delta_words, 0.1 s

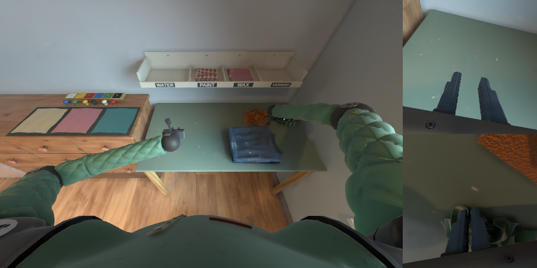R 661 840 766, 63 77 13, -58 36 73, 6. L -155 626 518, -7 56 83, 100 5 5, 26. Base. Head 0 52. Camera 1621, 0 79 61, 100 0 0

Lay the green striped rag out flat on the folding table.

R away 2 tipaway 0 close 3 L right 0 B500500500
